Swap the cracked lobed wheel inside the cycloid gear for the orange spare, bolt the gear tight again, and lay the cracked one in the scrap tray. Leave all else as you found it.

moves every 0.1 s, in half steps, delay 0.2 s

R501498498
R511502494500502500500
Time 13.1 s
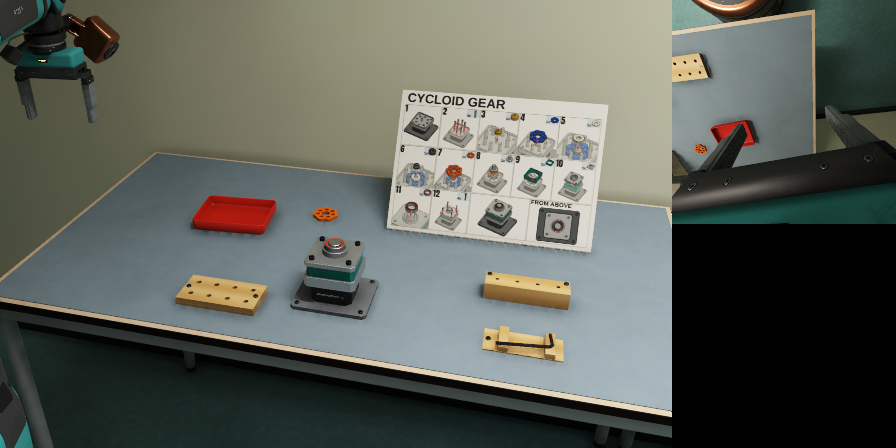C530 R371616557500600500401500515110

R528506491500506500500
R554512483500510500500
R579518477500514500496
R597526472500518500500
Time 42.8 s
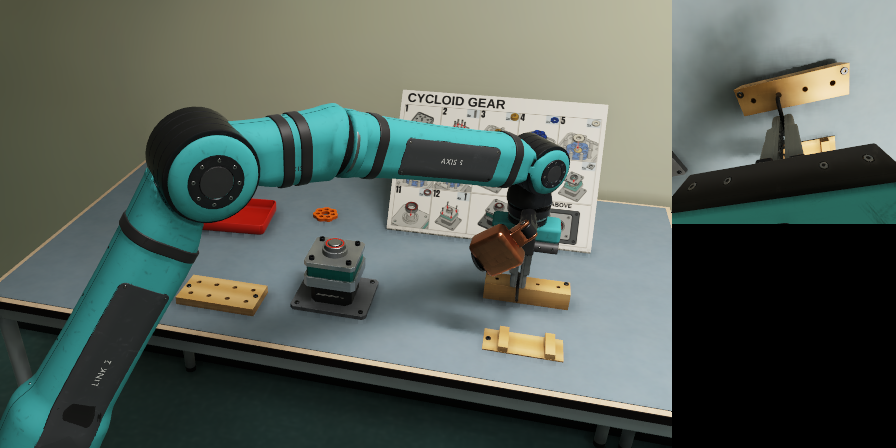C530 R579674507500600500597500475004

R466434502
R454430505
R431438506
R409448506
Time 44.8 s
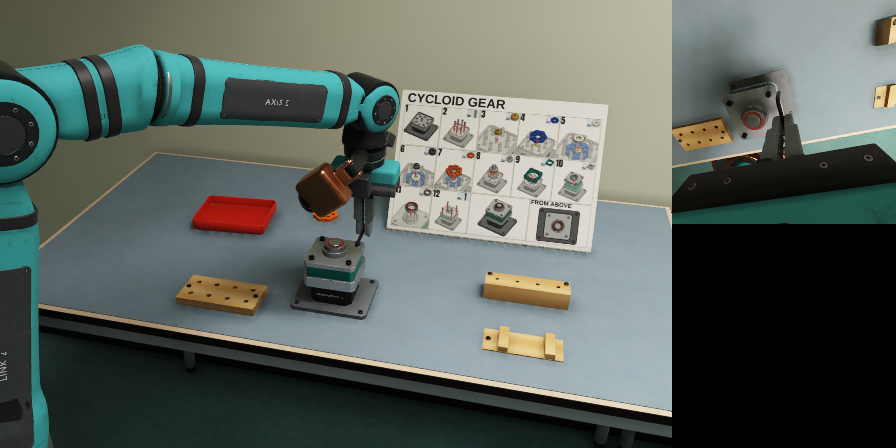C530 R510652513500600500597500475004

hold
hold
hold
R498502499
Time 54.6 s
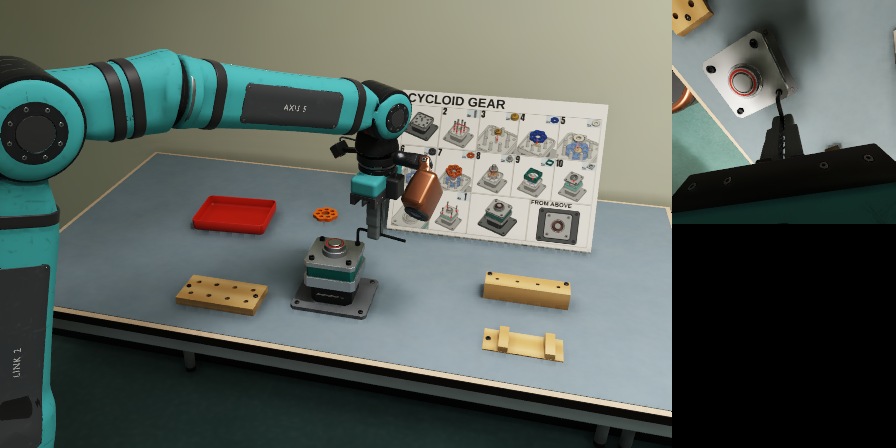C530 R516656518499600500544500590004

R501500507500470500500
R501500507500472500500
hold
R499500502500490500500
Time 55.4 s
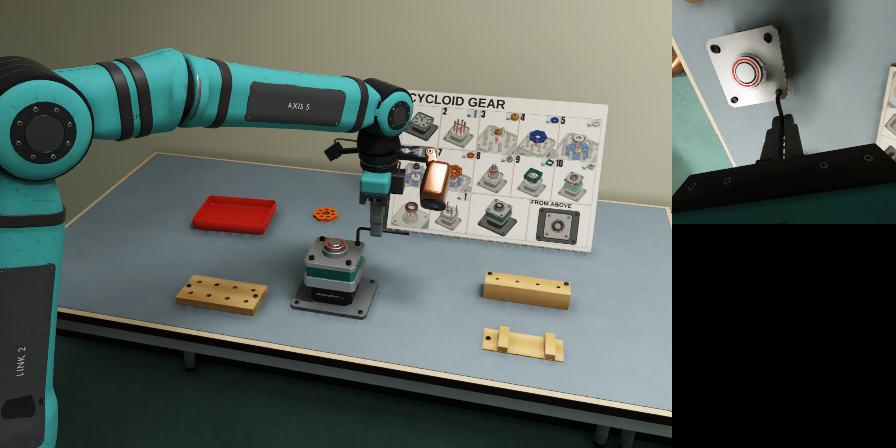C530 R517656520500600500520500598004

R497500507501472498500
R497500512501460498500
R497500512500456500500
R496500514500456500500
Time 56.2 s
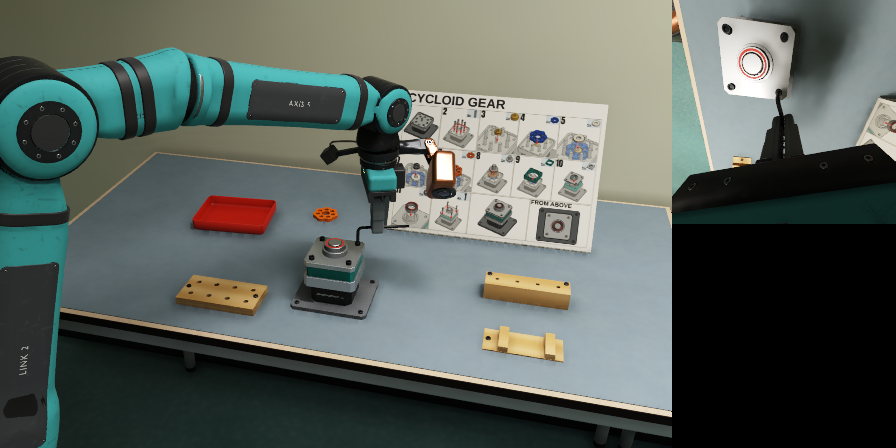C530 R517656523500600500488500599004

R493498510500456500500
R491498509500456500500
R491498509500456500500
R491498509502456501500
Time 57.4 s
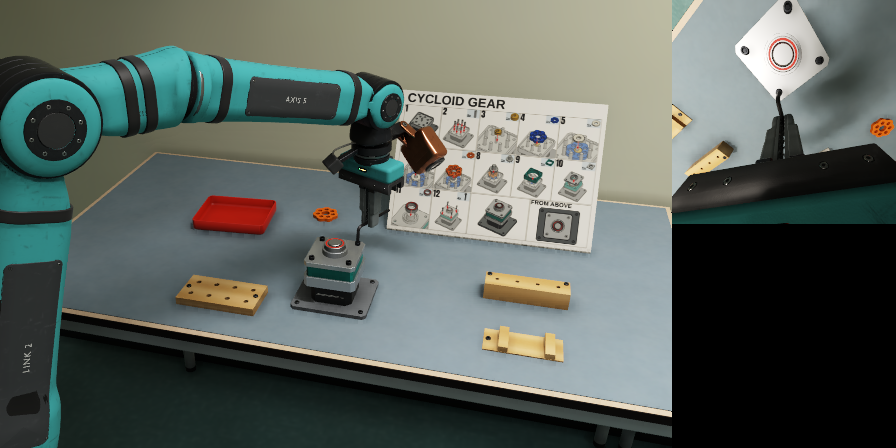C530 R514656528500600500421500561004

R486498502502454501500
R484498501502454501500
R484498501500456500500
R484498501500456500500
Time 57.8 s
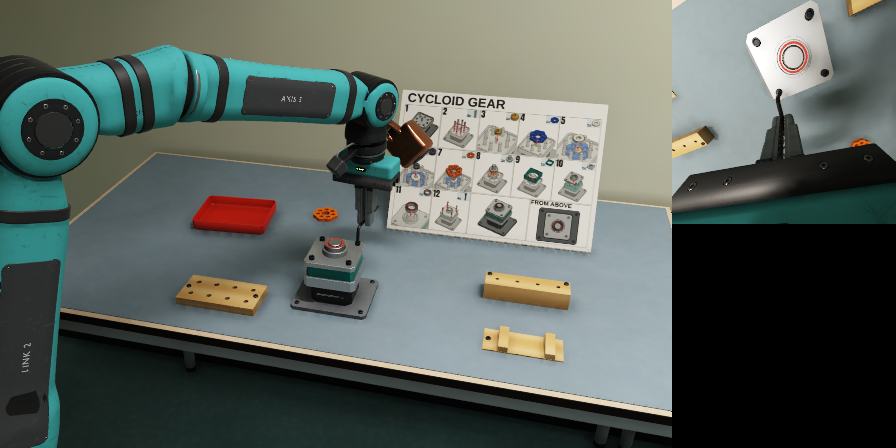C530 R512656530500600500408500539004

R485498500500456500500
R485498500499456502500
R486498498499458502500
R490498498499470502500
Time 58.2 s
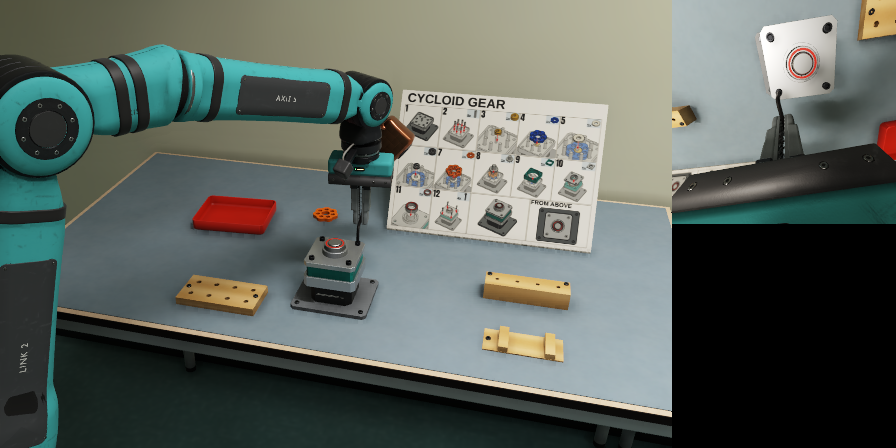C530 R510656530501600500401500513004

hold
hold
hold
hold
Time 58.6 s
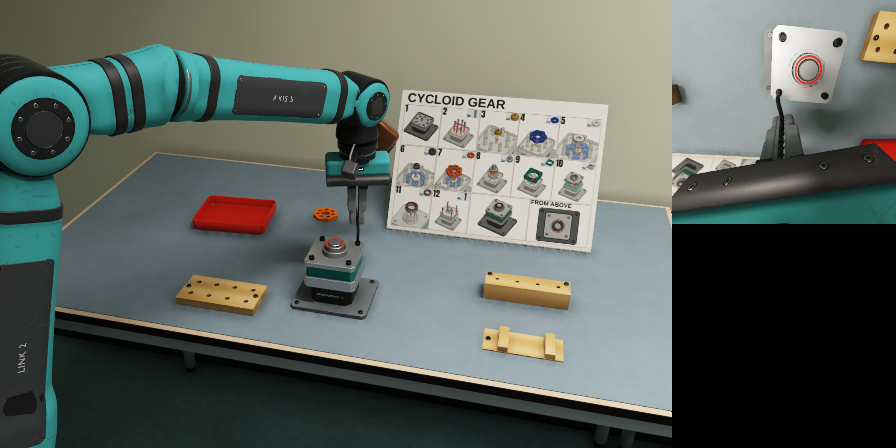C530 R508656530500600501400500494004

R493498497499486497500
R488498497499470497500
R485498495498458499500
R485498495500454500500
R485498493499454502500
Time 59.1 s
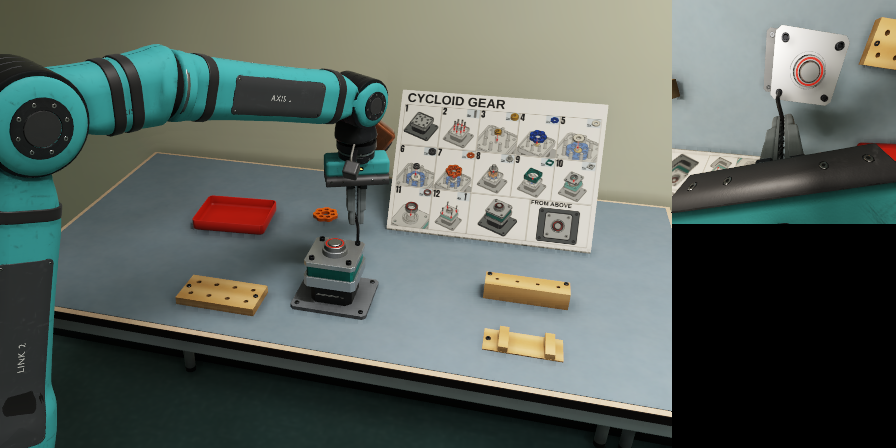C530 R507656530500600500401500486004

R484498492500452500500
R484500491500452500500
R486498491500452500500
R487498490500454500500
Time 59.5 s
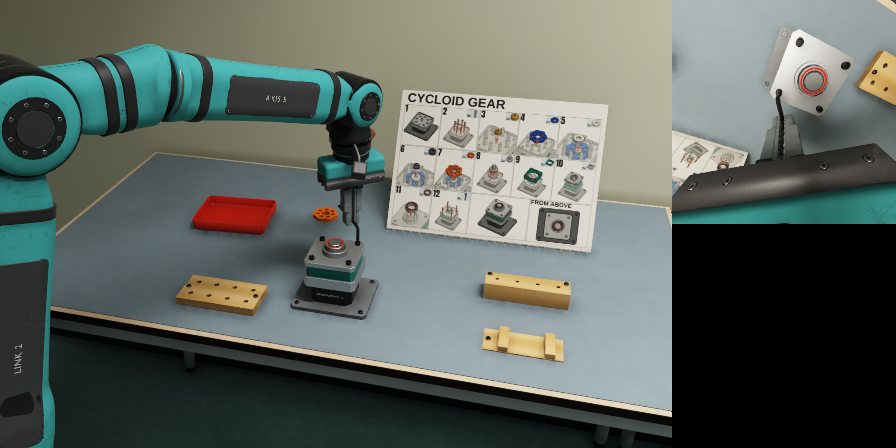C530 R505656529500600500408500460004

R487500490499454502500
R488500488500454500500
R488500488498454499500
R489500486498454499500
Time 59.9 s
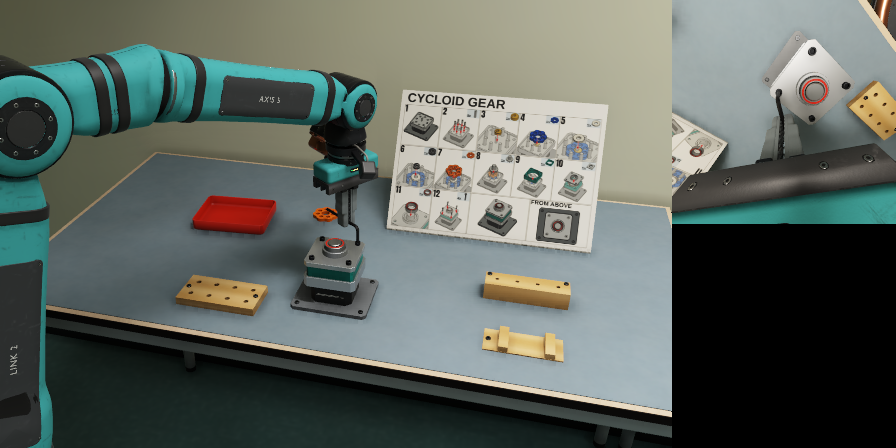C530 R503656528500600501423500436004

R491500487500454500500
R491498487499452502500
R491498485499452502500
R491498485500454500500
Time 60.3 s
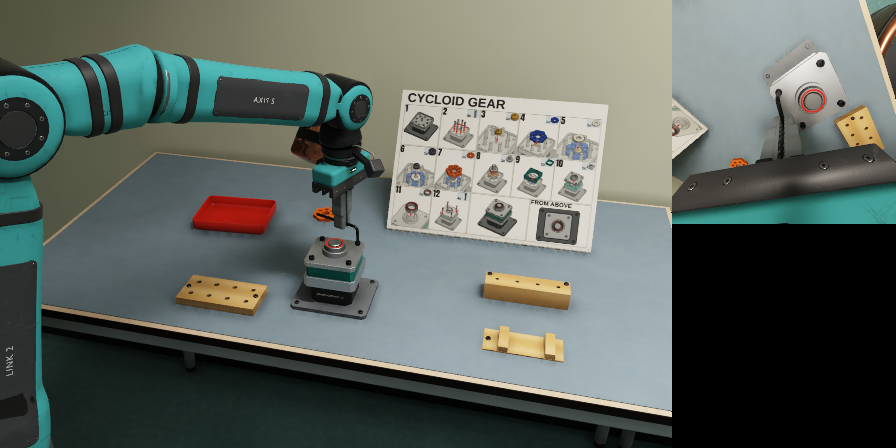C530 R501656526501600500443500418004

R493500486500454500500
R493500486500454500500
R496500485498454499500
R496500485498454499500
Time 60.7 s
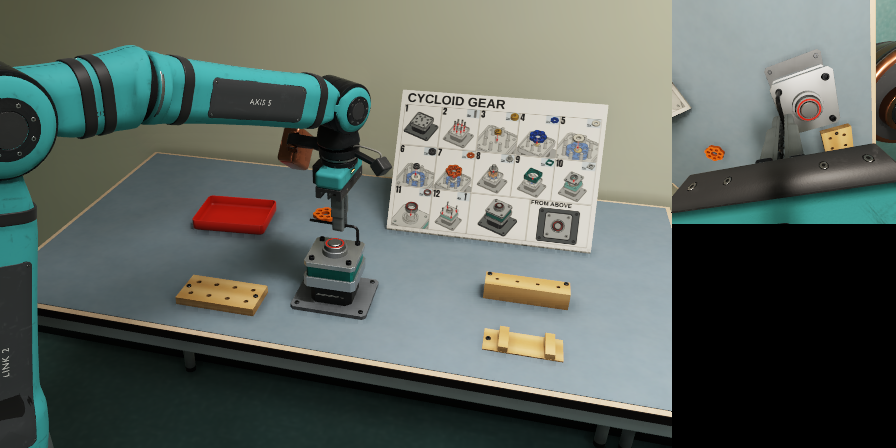C530 R500656524500600501468501405004

R496498485499452502500
R499498484499452502500
R498498486499456502500
R499500488500470500500
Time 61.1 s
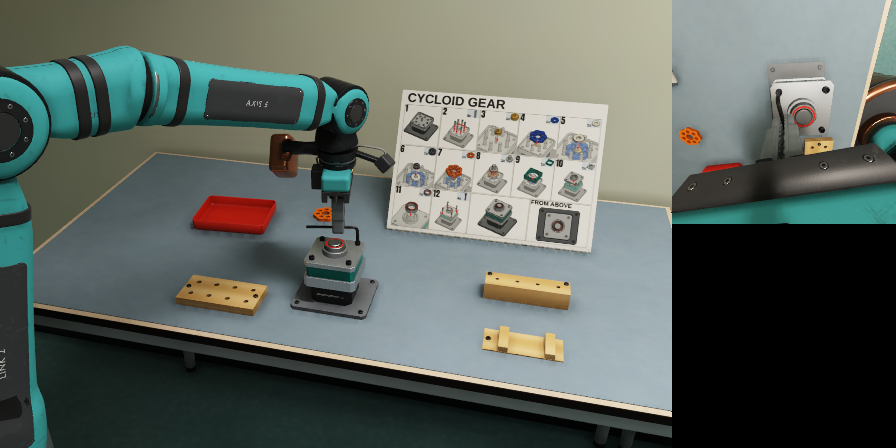C530 R500656522500600500496500400004

hold
R499500497500494500500
hold
hold
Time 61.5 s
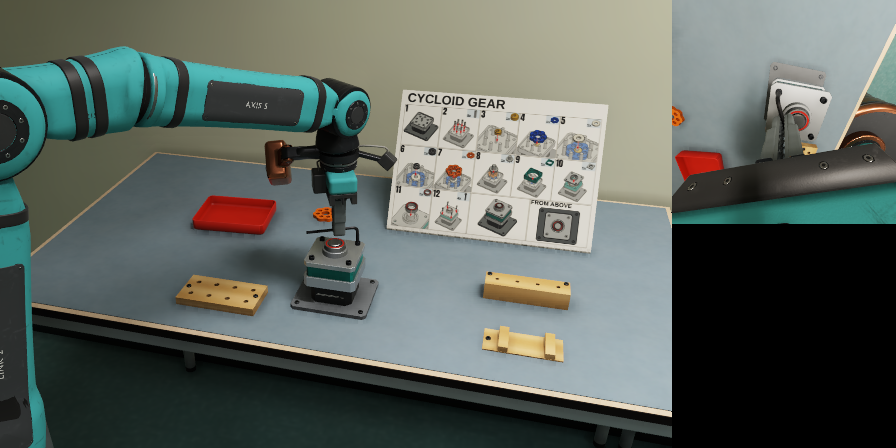C530 R500656520500600500516500401004

hold
R498496499
R496494500
R496488498
R496484498500502500500
R497482501500508500500
R498486504500518500500
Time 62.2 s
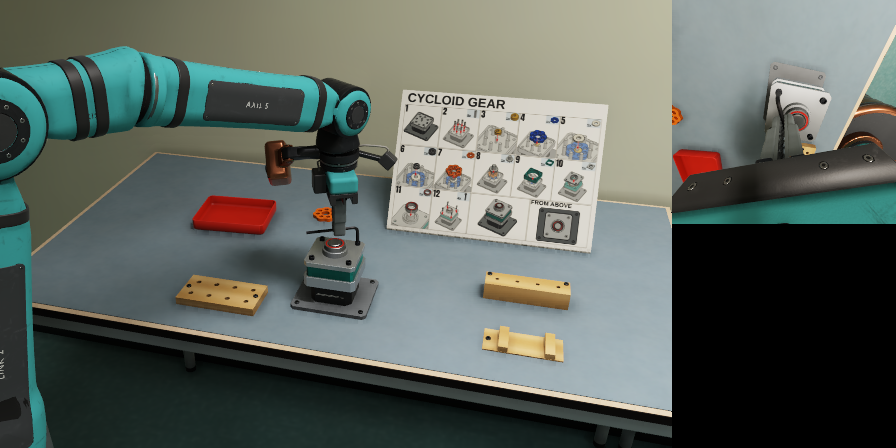C530 R500656520500600500517500401004

R498488508500530500500
R498488508501540498500
R498488508501546498500
R498490508500548500500
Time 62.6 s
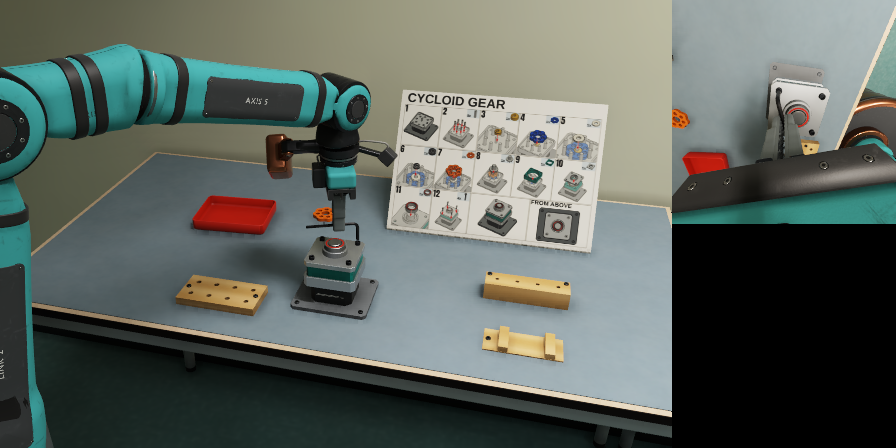C530 R500654521499600500508500400004

R498492508500548500500
R498494508500548500500
R499496506500548500500
R500496504501548498500
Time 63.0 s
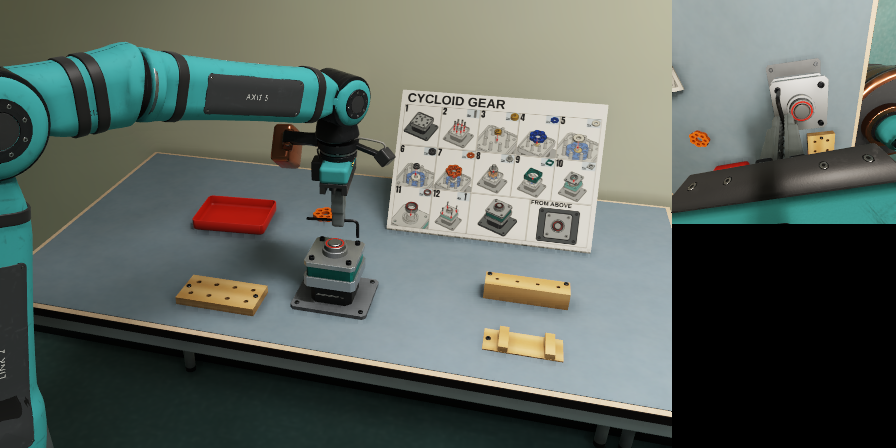C530 R500653522500600500481500402004

R503496503501548498500
R504496502501548498500
R504496500500548500500
R505498498500548500500
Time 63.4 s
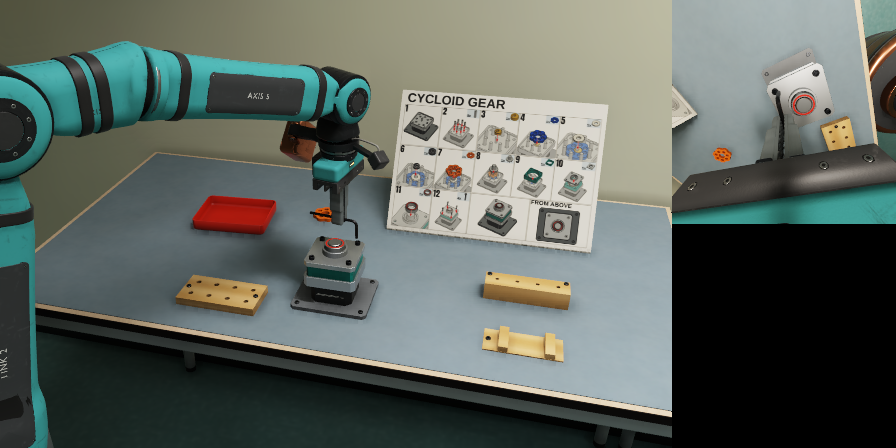C530 R500652524500600500454500411004

R506498496500548500500
R506498496500548500500
R506498496500548500500
R507498494501550498500
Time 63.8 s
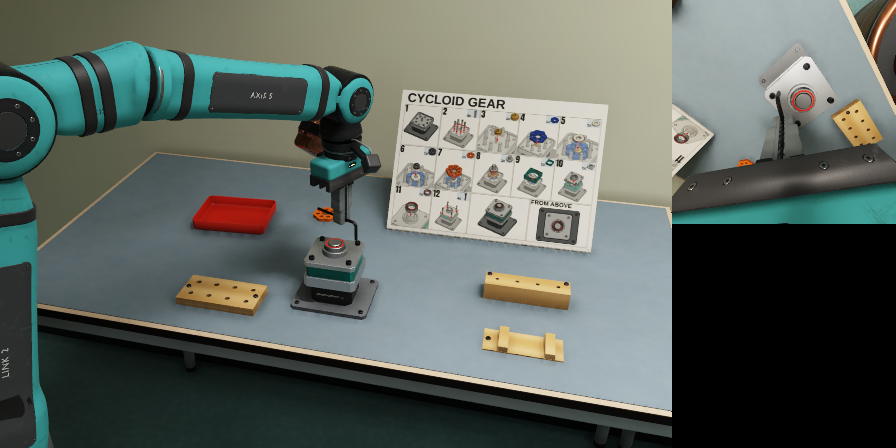C530 R501652524500600500431500428004

R508498493501550498500
R506498492501548498500
R507498490500548500500
R507498490500548500500
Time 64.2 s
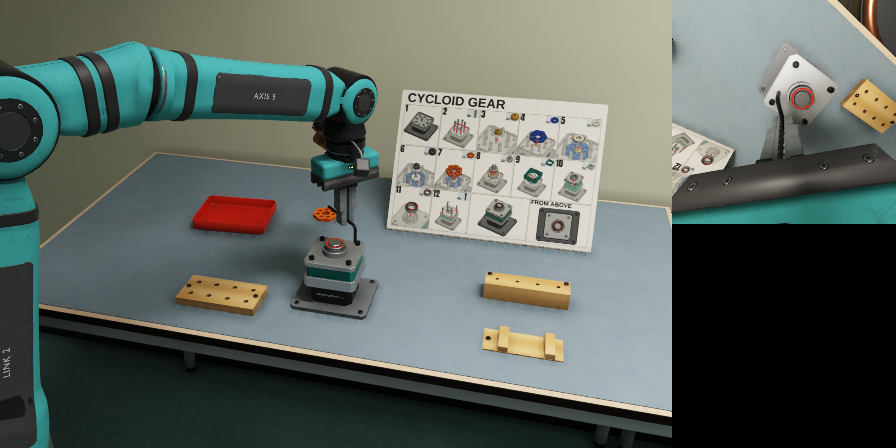C530 R503653523500600500413500451004

R510496489500548500500
R508496488500548500500
R509496486501548498500
R509498484501548498500
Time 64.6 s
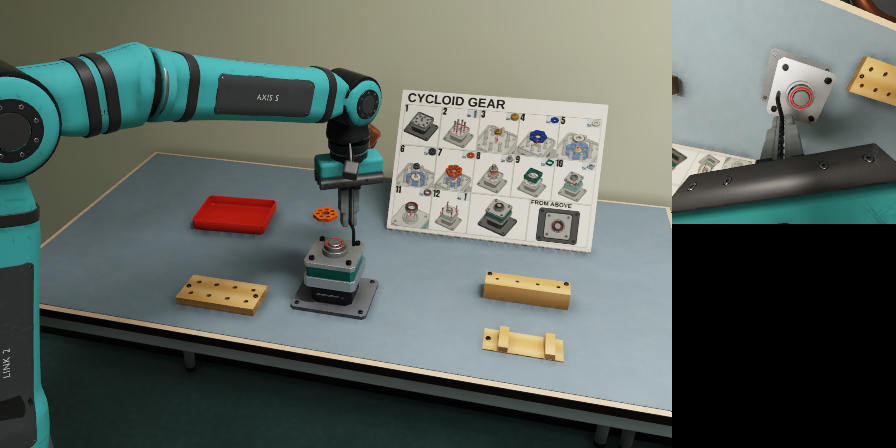C530 R504653522500600500402500478004

R509496484501548498500
R509496484500548500500
R510496483500550500500
R510498483500550500500
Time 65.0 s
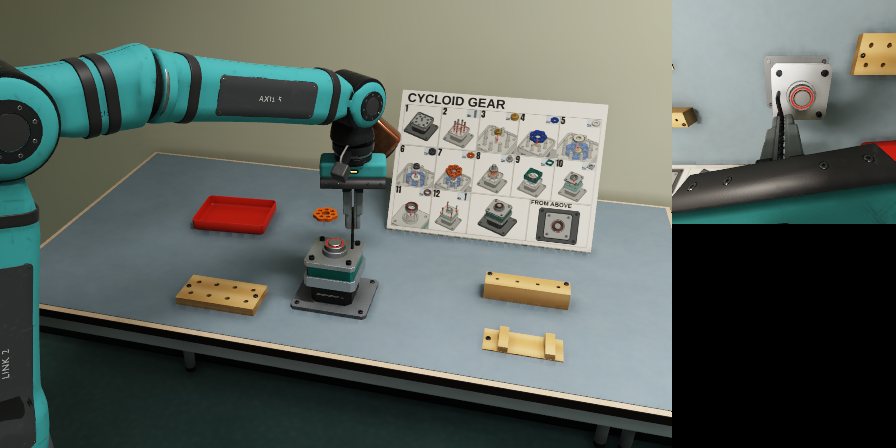C530 R506653520500600500400500506004

R509498480500548500500
R508498482500548500500
R507496481500548500500
R507496481498548499500
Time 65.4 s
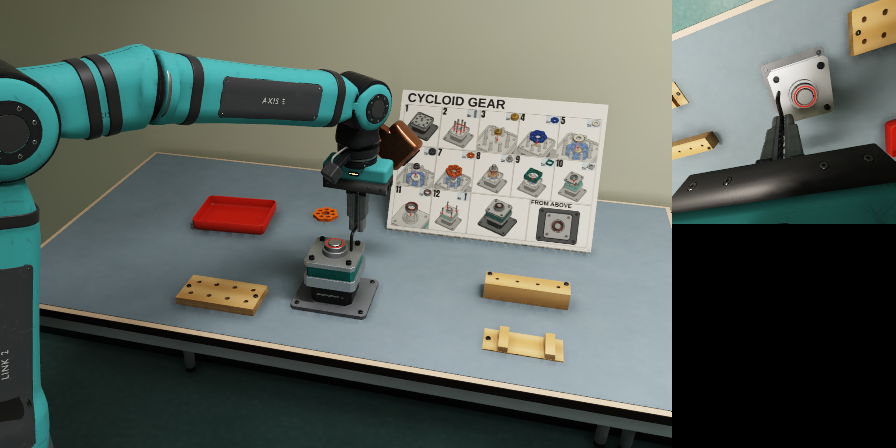C530 R508653517500600500406500535004

R507496481498548499500
R507496479498548499500
R507496479501548498500
R507496479501548498500
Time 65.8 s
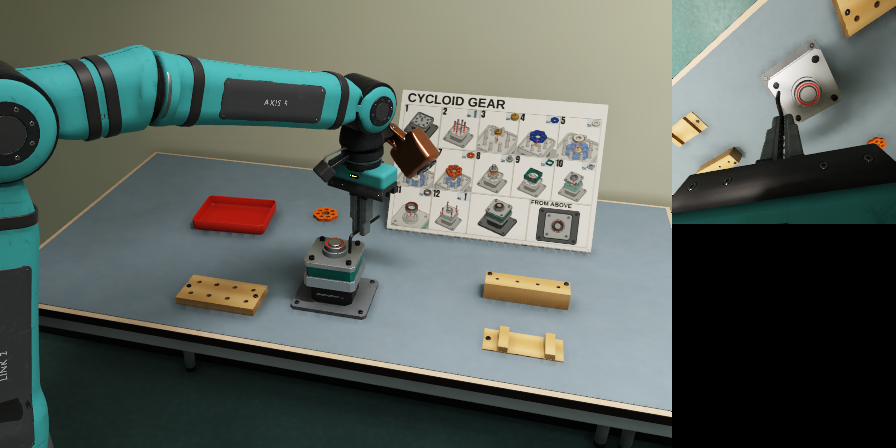C530 R510653514500600500420500560004

R505498480500548500500
R504500482500548500500
R503502484500550500500
R503502484500548500500
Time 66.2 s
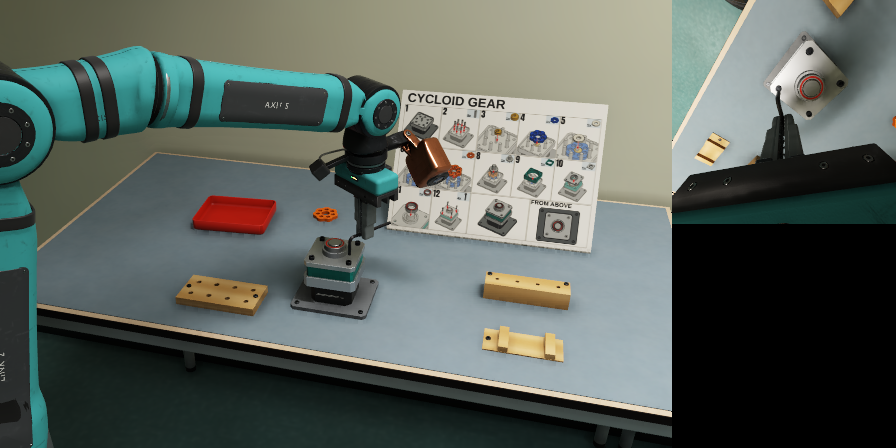C530 R511653511500600500440500580004

R502502486500540500500
R501502489500532500500
R499504493
R497506497
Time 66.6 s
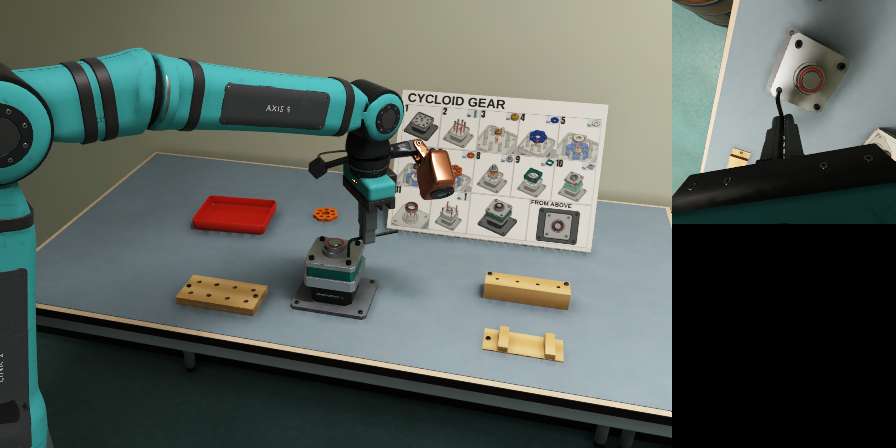C530 R512653508500600500465500594004

hold
R498502499
hold
hold
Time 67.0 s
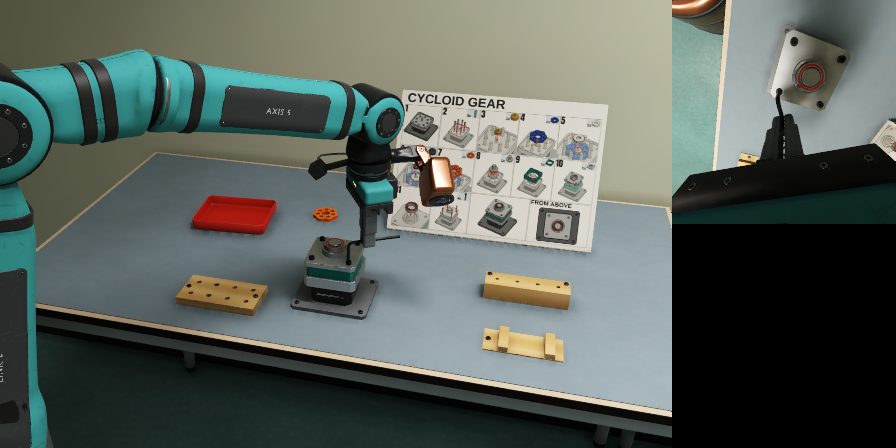C530 R512655508500600500472500596004

R499496497500502500500
hold
hold
hold
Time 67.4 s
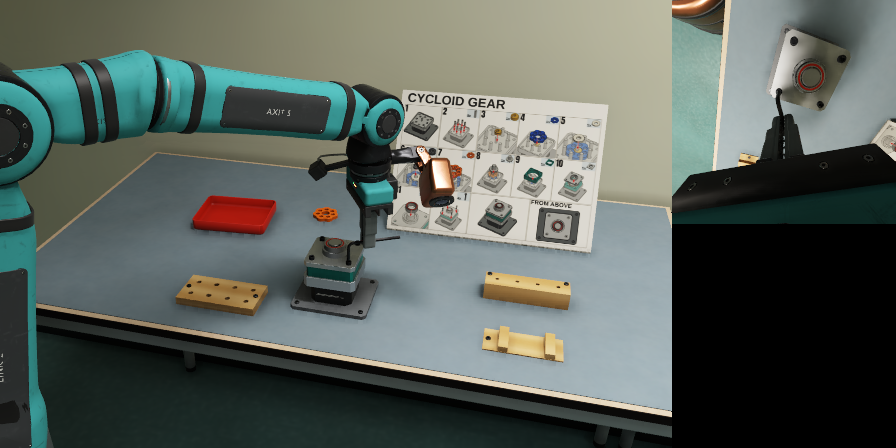C530 R513655508500600500473500596004

R498498499
R498500499
R496502498
R496502498
R498502499
R499502497
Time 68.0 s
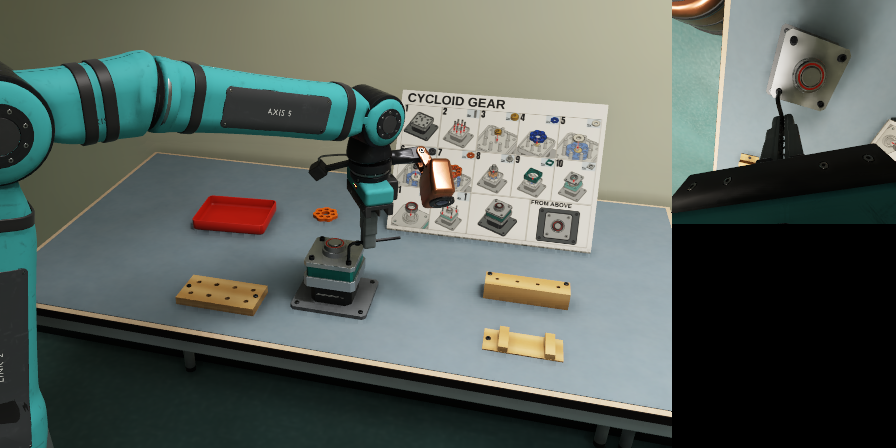C530 R513655508500600500473500596004

R501502498
R499502497
hold
hold
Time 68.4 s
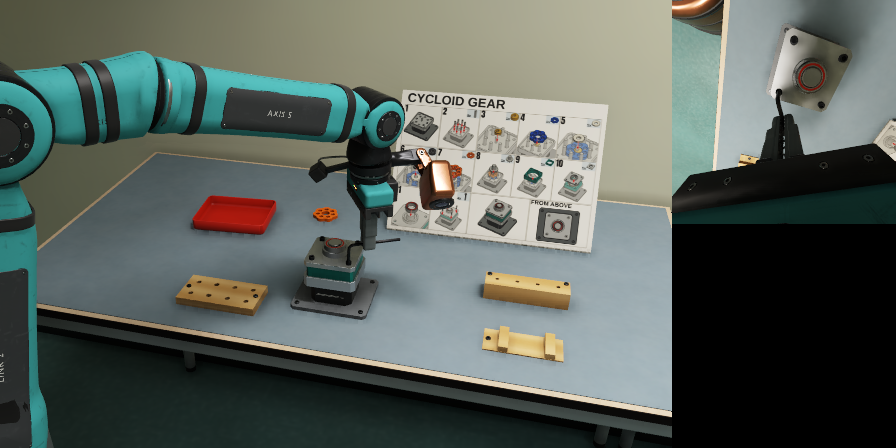C530 R513656508500600500473500596004

hold
R497498501500492500500
R497498503500484500500
R496498505500478500500
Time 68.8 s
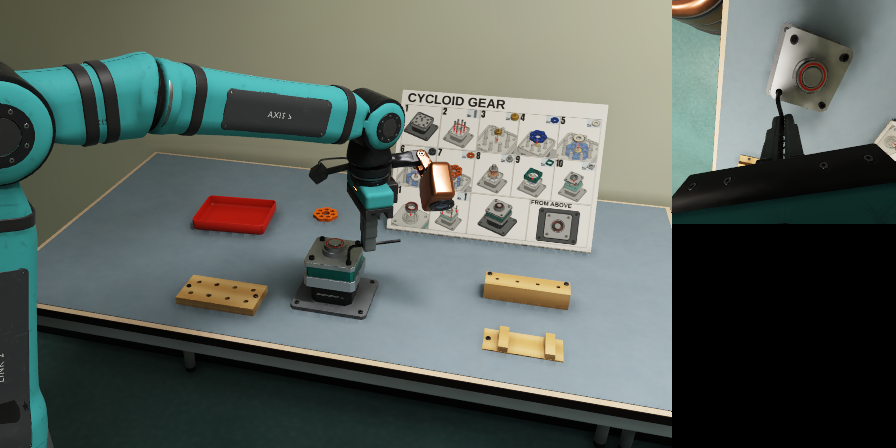C530 R513656508500600500473500596004

R496498505500478500500
R497498503501484498500
hold
hold
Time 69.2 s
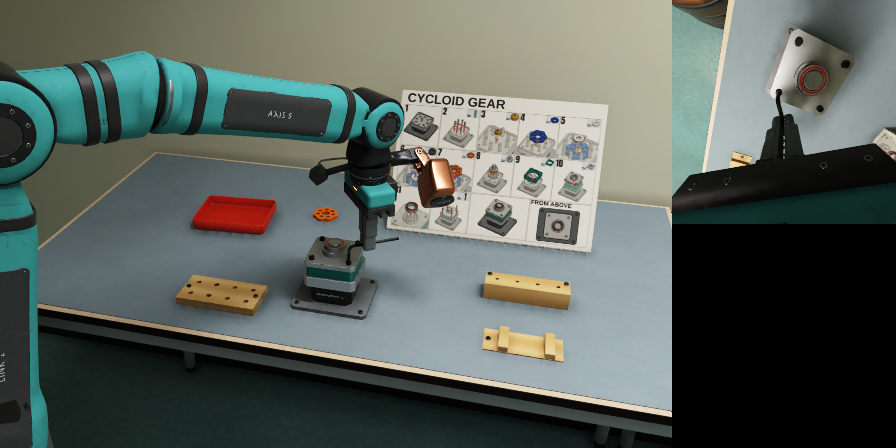C530 R512656509500600500463500593004

hold
R497498501500488500500
R496498505500476500500
R494498508500466500500
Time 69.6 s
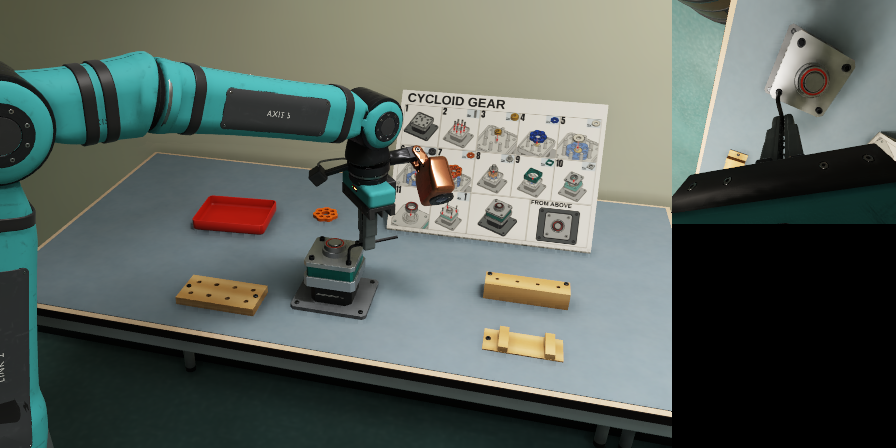C530 R512656509500600500460500592004

R492500507500466500500
R494500504500476500500
hold
hold
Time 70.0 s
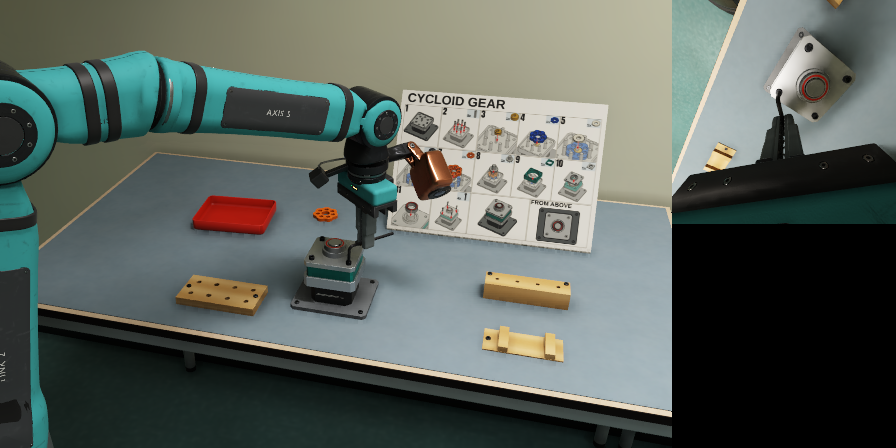C530 R512656510500600500445500583004

hold
hold
R496500500500490500500
R494500504500480500500
R491500505500472500500
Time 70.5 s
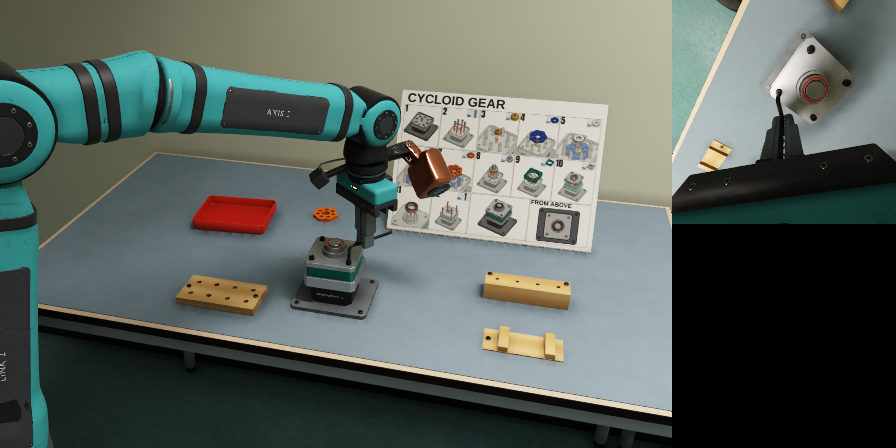C530 R511656510500600500442500581004

R491500505500470500500
R491498505500470500500
R491498505500472500500
R491498505500472500500
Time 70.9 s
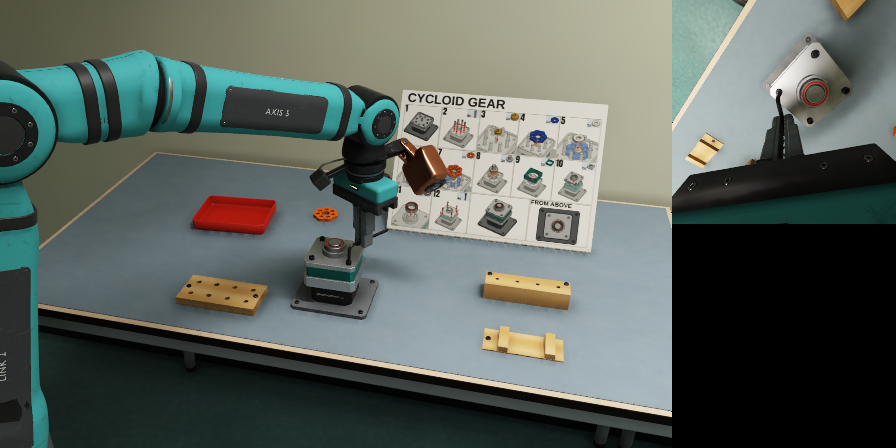C530 R511656511500600500431500573004

R491498505500472500500
R492498503502480501500
hold
hold
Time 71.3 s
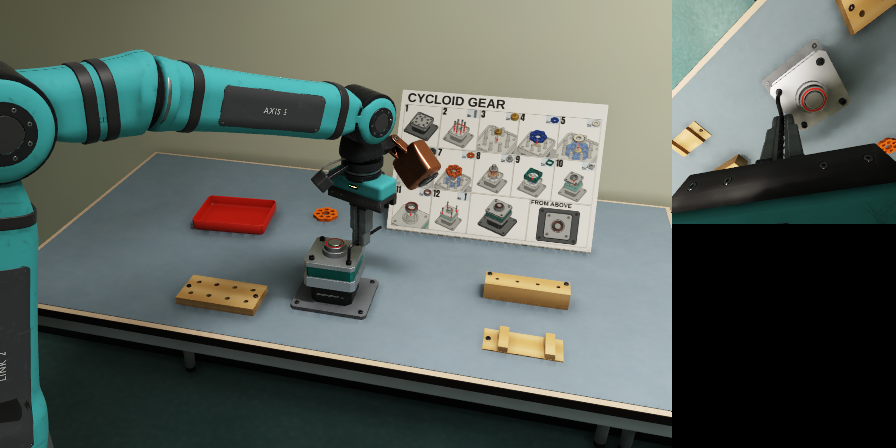C530 R510656512500600499420500560004

hold
hold
R496500500500490500500
R493500501500480500500
R492500503500474500500
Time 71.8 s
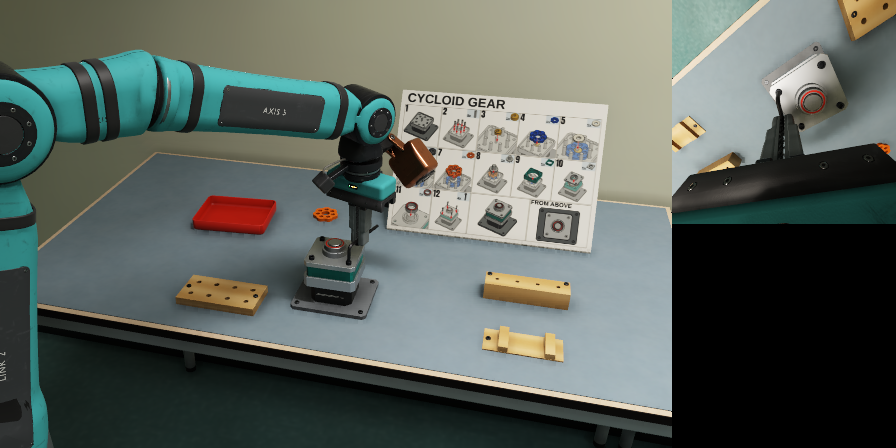C530 R509656513500600500417500556004

R492500503501472498500
R490498502501470498500
R490498502501470498500
R490498502502470501500
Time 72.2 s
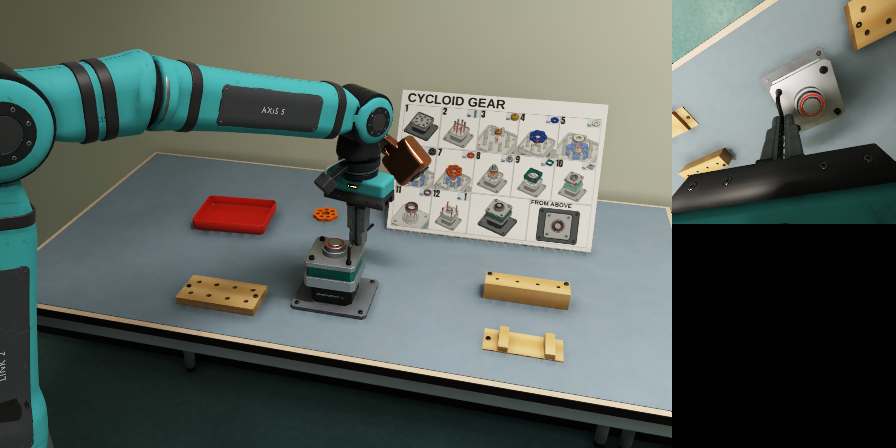C530 R508657513500600500411500546004

R488498501502470501500
R488498501502470501500
R488498501500472500500
R491498500500480500500
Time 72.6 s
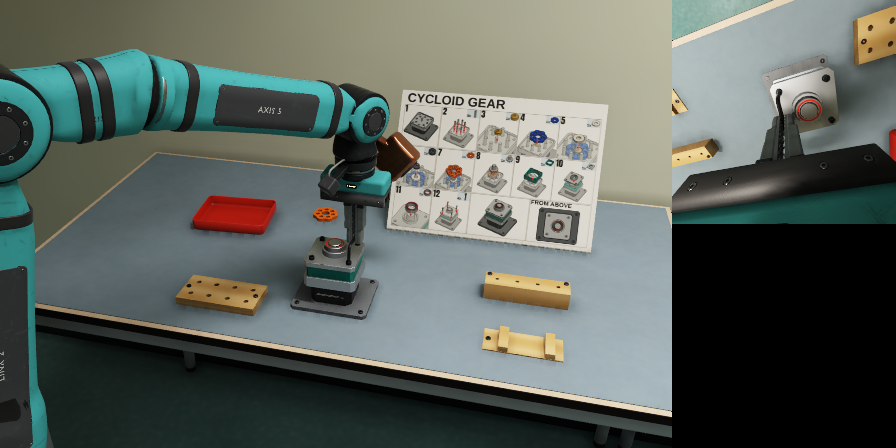C530 R507656514500600500404500529004

hold
hold
hold
hold
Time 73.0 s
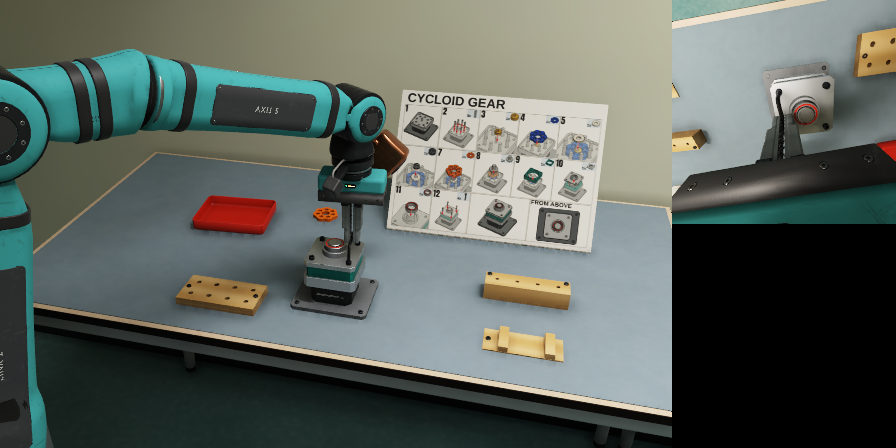C530 R506656514500600500401500516004

R494498499500486500500
R489498499500470500500
R487498500500458500500
R485498500500456500500
R486498498502456501500
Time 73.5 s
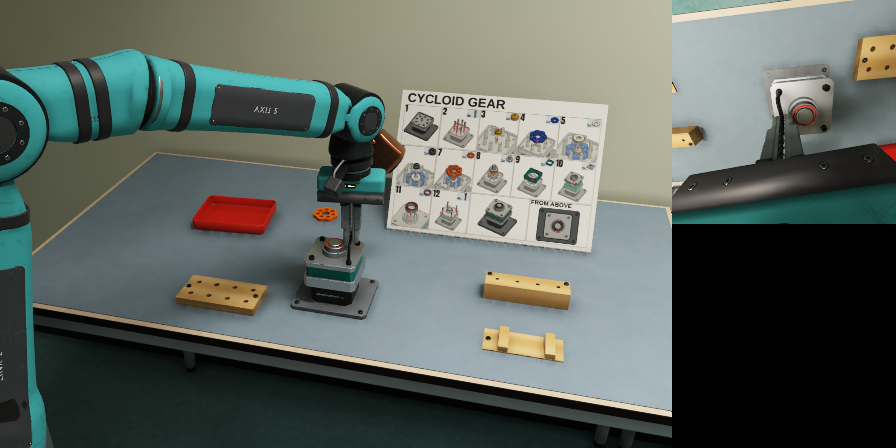C530 R505656514500600500400500509004

R486498498502456501500
R485498495502456501500
R485498495500454500500
R485498493500454500500
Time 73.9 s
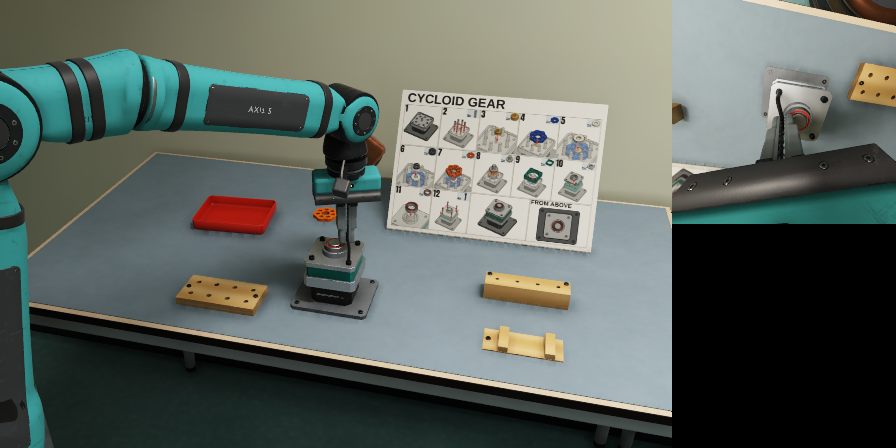C530 R503656514500600500401500483004

R485498493500456500500
R486498491500456500500
R486498491500456500500
R487498490500454500500
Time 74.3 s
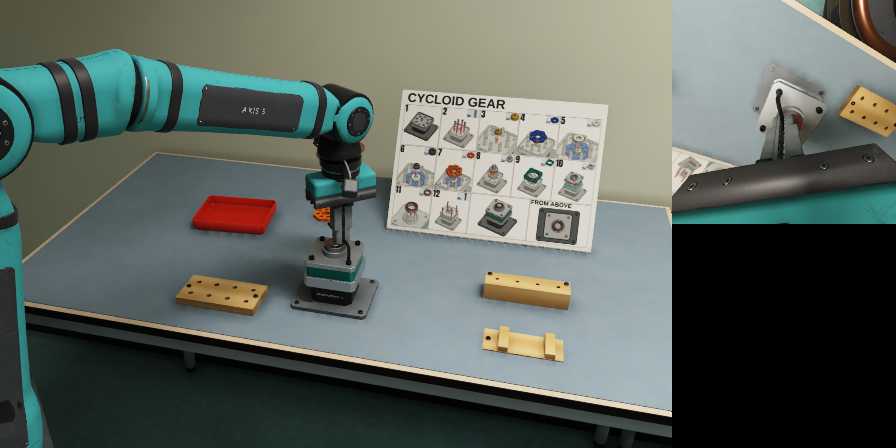C530 R501656513500600500410500457004

R487498490499454502500
R488498488499456502500
R488498488500456500500
R488498488500456500500
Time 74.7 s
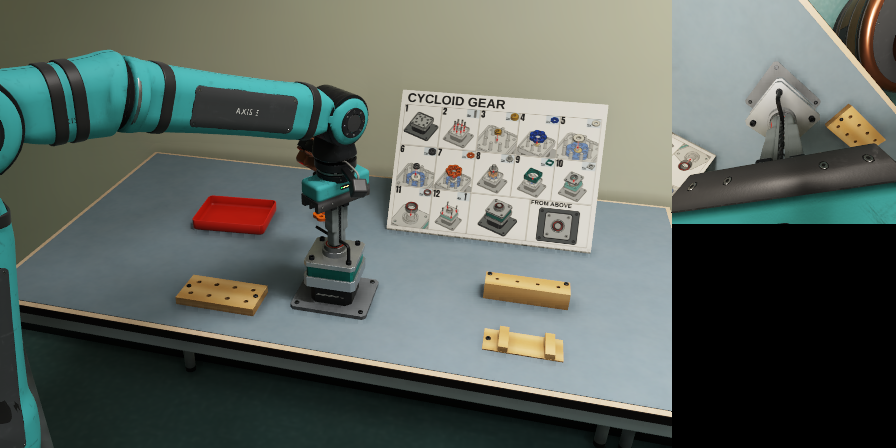C530 R499656512500600501424500435004

R491500487498456499500
R491498487498456499500
R491498485500454500500
R493498486500454500500
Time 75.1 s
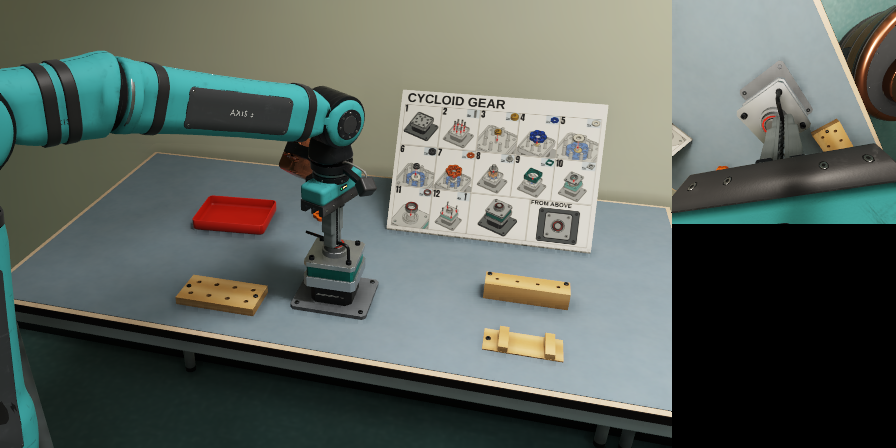C530 R497656510500600500444500417004

R494500484500456500500
R496498485498456499500
R496498485498456499500
R496498485500456500500
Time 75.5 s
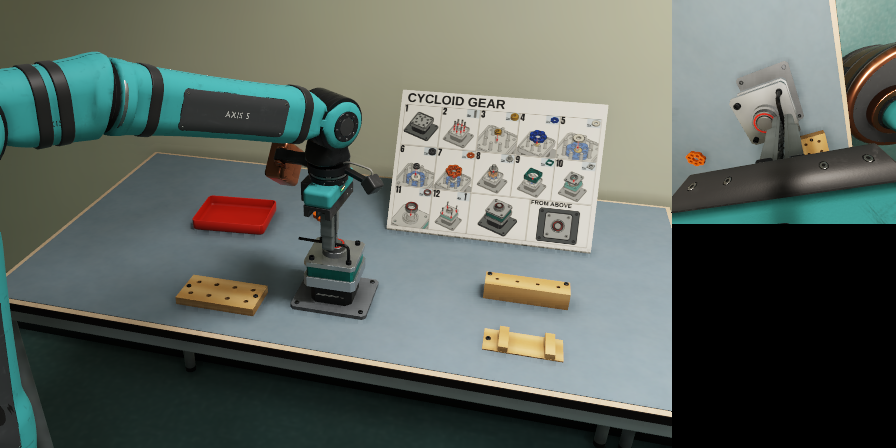C530 R496656508500600501468500405004

R496498485500456500500
R498498486500456500500
R498500486498454499500
R500498485498454499500
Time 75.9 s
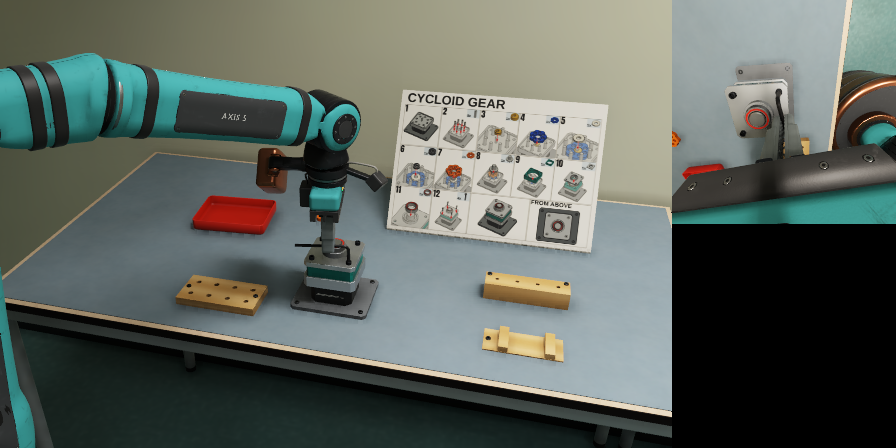C530 R496656506500600501494501400004

R500498485498458499500
R501498489500470500500
hold
hold
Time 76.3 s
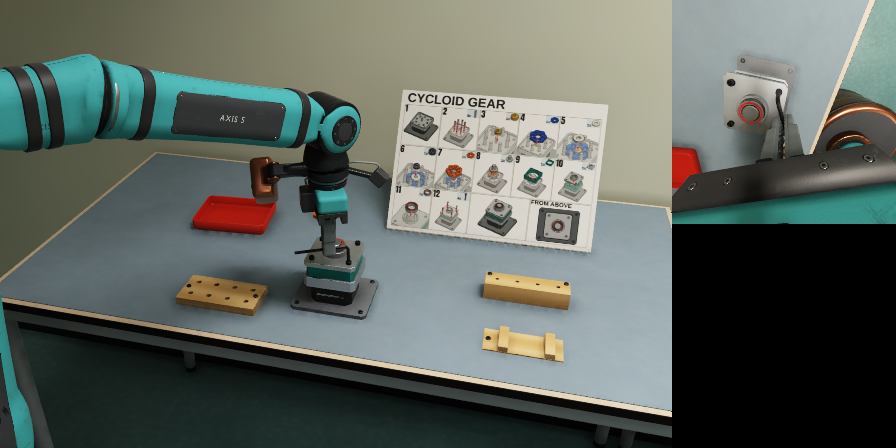C530 R496656504500600500521500402004

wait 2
R498496499
R498494499
R498488499
R498484499500502500500
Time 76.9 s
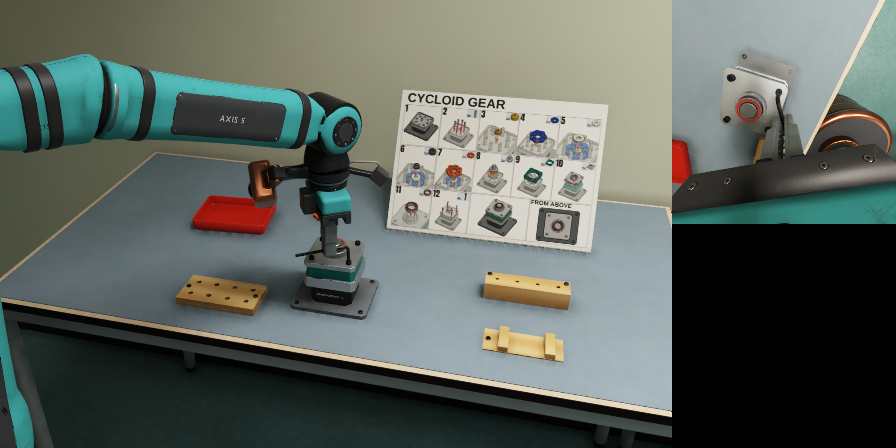C530 R496656503500600500527500404004

R497484501501508498500
R498488504500516500500
R496490509500528500500
R495488511500538500500
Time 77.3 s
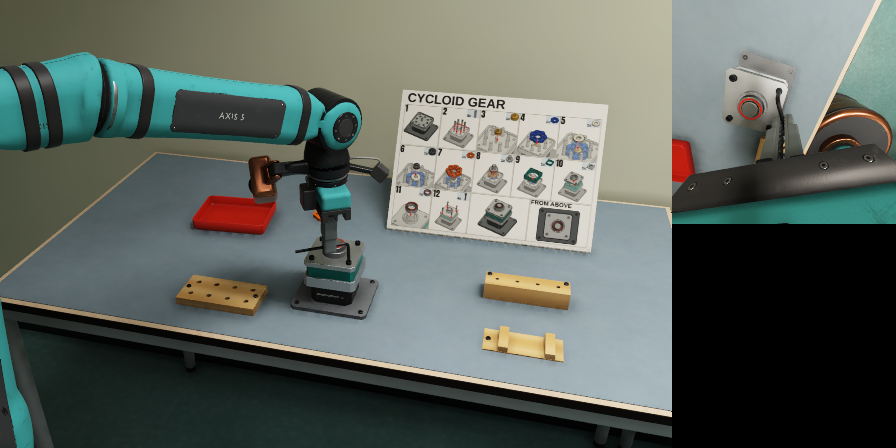C530 R496655503500600500524500403004

R494488513500546500500
R494486513501548498500
R495490515500548500500
R493494515500548500500
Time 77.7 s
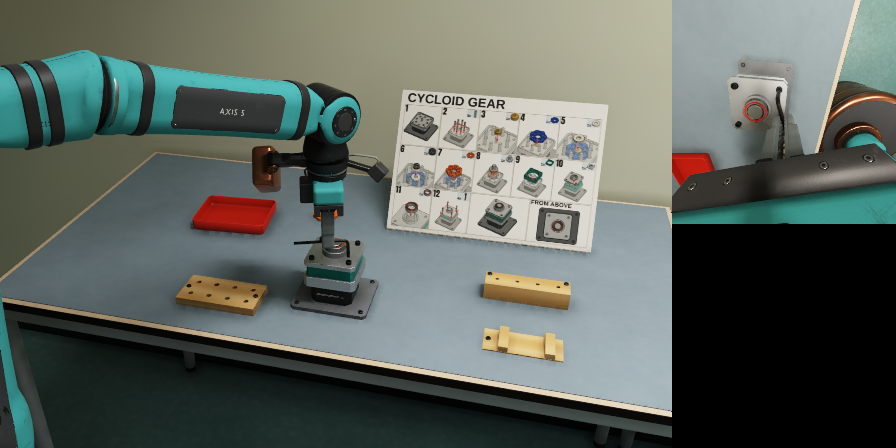C530 R495653505500600500502500400004

R495498515502548501500
R494498513503548499500
R496498514501548498500
R496498514500548500500
